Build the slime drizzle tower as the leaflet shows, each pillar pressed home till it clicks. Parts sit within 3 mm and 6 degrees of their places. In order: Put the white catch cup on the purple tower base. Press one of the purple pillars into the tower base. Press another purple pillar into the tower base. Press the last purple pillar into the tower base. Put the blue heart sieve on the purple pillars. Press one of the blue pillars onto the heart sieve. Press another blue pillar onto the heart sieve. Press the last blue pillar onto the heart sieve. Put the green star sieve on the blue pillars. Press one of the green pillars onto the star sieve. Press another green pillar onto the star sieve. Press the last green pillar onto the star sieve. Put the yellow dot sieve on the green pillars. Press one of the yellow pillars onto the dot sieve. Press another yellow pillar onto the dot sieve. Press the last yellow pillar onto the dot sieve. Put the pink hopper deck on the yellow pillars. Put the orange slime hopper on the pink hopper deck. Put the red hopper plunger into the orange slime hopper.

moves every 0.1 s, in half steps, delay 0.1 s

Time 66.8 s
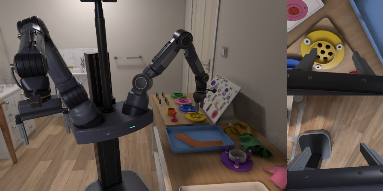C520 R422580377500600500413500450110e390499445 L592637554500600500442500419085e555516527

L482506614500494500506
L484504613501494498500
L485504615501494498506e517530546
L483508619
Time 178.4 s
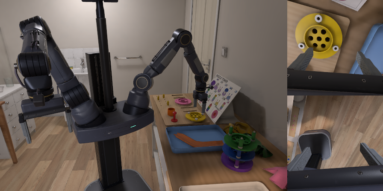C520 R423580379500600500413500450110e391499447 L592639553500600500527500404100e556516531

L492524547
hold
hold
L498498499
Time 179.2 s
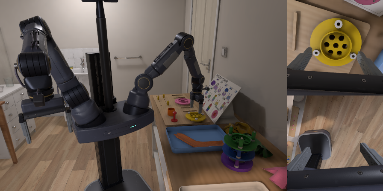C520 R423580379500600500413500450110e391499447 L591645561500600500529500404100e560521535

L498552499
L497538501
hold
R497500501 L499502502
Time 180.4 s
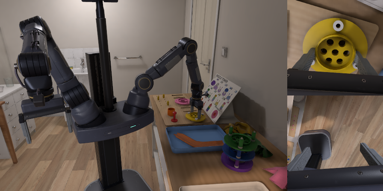C520 R423580379500600500413500450110e391499447 L591655561500600500527500404085e564527536

L499500502500500500490
L499482502500500500490
L499454502
L500420500
L496398498
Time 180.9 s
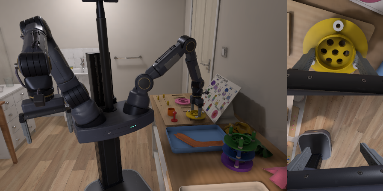C520 R423580379500600500413500450110e391499447 L591646561500600500527500404085e560521535

L496392500
L496408503
L498438504
L501470503
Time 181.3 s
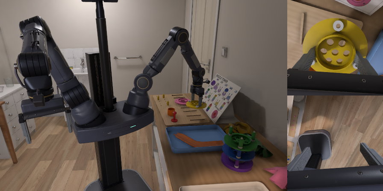C520 R423580379500600500413500450110e391499447 L591628561500600500527500404085e548510533

hold
hold
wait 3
L498500499
hold
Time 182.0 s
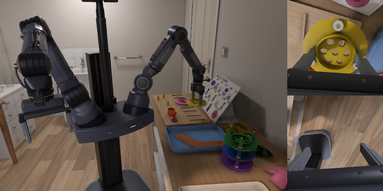C520 R423580379500600500413500450110e391499447 L591627561500600500528500404085e548510532

hold
L497498501
hold
L499496497
L503490470500502500500
L510484440500504500500
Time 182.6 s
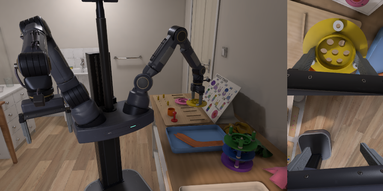C520 R423580379500600500413500450110e391499447 L591627560500600500527500404085e547509532

L515478411500506500500
L518476397500508500500
L518476388498508499500
L517476390498508499500
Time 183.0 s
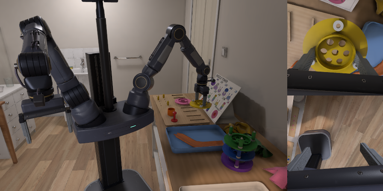C520 R423580379500600500413500450110e391499447 L595623541500600501523501403085e543506526

L521476390500508500500
L523478391500508500500
L524480389498508499500
L518478391498508499500
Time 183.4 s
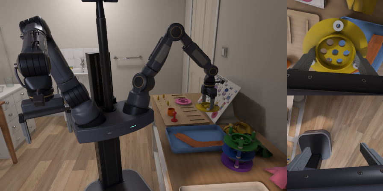C520 R423580379500600500413500450110e391499447 L599619517500600501517501401085e543506520

L515476394500508500500
L515474394500506500500e503506453
L516476392498508499500e506510447
L517478390498508499500e509516446
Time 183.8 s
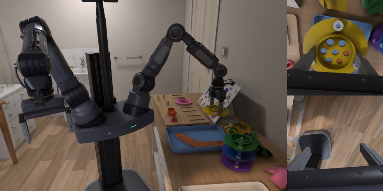C520 R423580379500600500413500450110e391499447 L602614497500600501513501401085e544507513

L517480390500508500500
L518484393500508500500
L517490390498508499500
L517496390498508499500
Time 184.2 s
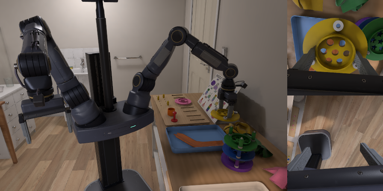C520 R423580379500600500413500450110e391499447 L607610471500600500506500400085e546513498

L519498389498508499500
L519498393500508500500
L516506414500506500500
L511512434498504499500
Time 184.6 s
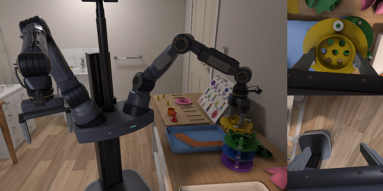C520 R423580379500600500413500450110e391499448 L611610448500600501500501400085e550523485

L505510467
L501502489
hold
hold
